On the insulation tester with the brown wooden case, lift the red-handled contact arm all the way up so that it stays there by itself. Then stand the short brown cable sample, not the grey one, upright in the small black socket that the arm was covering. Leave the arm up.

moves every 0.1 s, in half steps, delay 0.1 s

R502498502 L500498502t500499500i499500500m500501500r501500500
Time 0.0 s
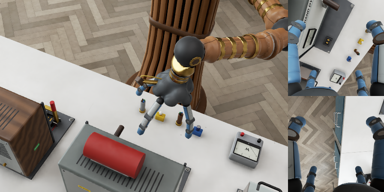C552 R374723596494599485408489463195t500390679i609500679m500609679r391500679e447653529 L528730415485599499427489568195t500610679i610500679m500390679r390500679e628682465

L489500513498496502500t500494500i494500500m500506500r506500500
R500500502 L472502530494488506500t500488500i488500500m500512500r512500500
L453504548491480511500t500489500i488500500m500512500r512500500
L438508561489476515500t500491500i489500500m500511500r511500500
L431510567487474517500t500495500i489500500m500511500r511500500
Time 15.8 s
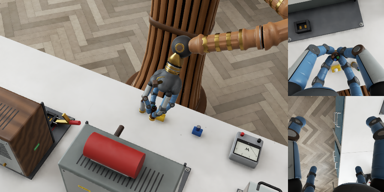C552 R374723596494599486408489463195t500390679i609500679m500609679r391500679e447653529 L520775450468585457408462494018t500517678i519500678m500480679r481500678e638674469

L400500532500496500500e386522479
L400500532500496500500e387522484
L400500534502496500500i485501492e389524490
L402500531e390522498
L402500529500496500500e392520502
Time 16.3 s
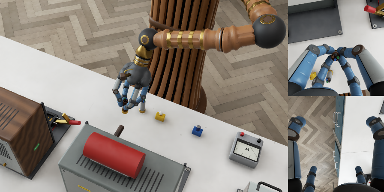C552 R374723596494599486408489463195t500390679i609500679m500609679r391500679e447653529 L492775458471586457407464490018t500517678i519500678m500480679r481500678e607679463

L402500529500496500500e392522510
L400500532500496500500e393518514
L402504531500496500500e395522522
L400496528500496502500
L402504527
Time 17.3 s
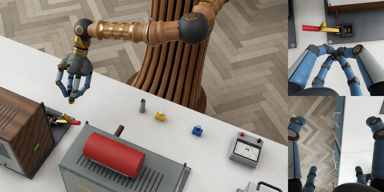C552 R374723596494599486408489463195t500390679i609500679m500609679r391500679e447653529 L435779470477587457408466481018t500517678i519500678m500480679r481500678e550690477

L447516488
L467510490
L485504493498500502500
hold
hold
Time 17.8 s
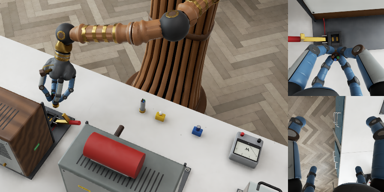C552 R374723596494599486408489463195t500390679i609500679m500609679r391500679e447653529 L420784468477588457408466479017t500517678i519500678m500480678r481500678e537695486

hold
hold
hold
hold
L506496500
hold
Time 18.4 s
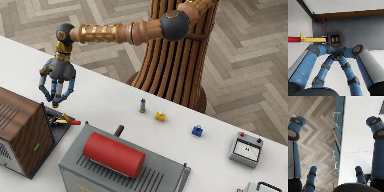C552 R374723596494599486408489463195t500390679i609500679m500609679r391500679e447653529 L421784467477587457408466480017t500517678i519500678m500480678r481500678e538695485

hold
hold
hold
L493498481
L483498459
L476498452502500498500
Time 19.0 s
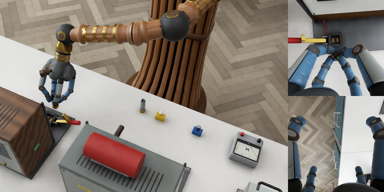C552 R374723596494599486408489463195t500390679i609500679m500609679r391500679e447653529 L420783465477587457408466480017t500517678i519500678m500480678r481500678e537695486

L478498453
L486504469
L495512482
L502512496
L504508500
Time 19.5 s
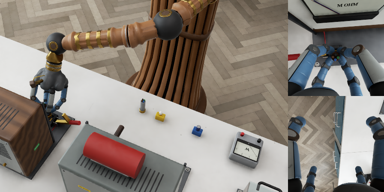C552 R374724596494599486408489463195t500390679i609500679m500609679r391500679e447653529 L415785455478588458408467479017t500517678i519500678m500480678r481500678e532698490

L504512502
L502516502500500500500
L502516502
L504514502
hold
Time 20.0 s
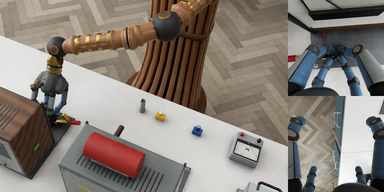C552 R374723596494599486408489463195t500390679i609500679m500609679r391500679e447653529 L415790455478588458408467479017t500517678i519500678m500480678r481500678e531701491

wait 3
Lt500494497i492501497m499509496r508498496
L504498502t500501500i499500500m500501500r501500500
L504496502i501500500m500499500r499500500
L504494502t500501500i501500500m500499500r498500500
L509478513494500504500t500501499i502500499m500498499r498500499
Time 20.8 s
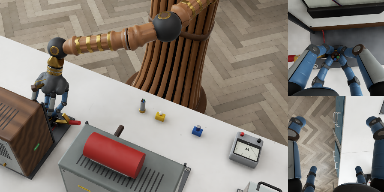C552 R374723596494599486408489463195t500390679i609500679m500609679r391500679e447653529 L415790455478588458408467479020t500519679i521500679m501479679r480501679e532701491

L516456527486500507500t500502499i502500499m500498499r497500499
L525440544481500511500t500510500i509500500m500492500r492500500
L532434558477500514500t500515501i514500501m499486501r486499501
L539440567475500514500t500514501i513500501m499487501r487499501
L540450573475500514500
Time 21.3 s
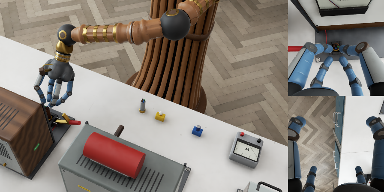C552 R374723596494599486408489463195t500390679i609500679m500609679r391500679e447653529 L419778463471579446411457485037t500528678i528500678m501471678r472500678e539692484

L537460567479500512500m500497500
L532464558481498509500m500499500
L525474542484498505500r499500500
L518482531490498503500
L509488517496498502500
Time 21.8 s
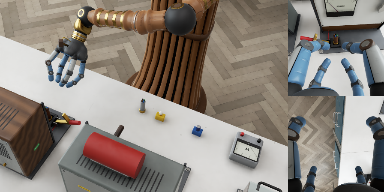C552 R374723596494599486408489463195t500390679i609500679m500609679r391500679e447653529 L428767479463563432417445495053t500536679i537500679m500463679r464500679e541685483

hold
hold
hold
hold
L504498502
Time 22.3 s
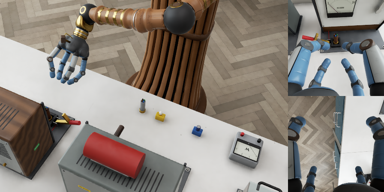C552 R374723596494599486408489463195t500390679i609500679m500609679r391500679e447653529 L429766481463562431417444495053t500536679i537500679m500463679r463500679e540684483

hold
hold
hold
hold
hold
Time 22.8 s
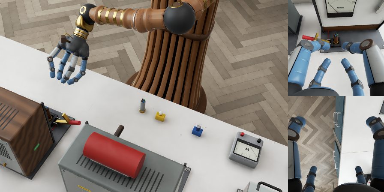C552 R374723596494599486408489463195t500390679i609500679m500609679r391500679e447653529 L429766481463562431417444495053t500536679i537500679m500463679r463500679e540684483

done
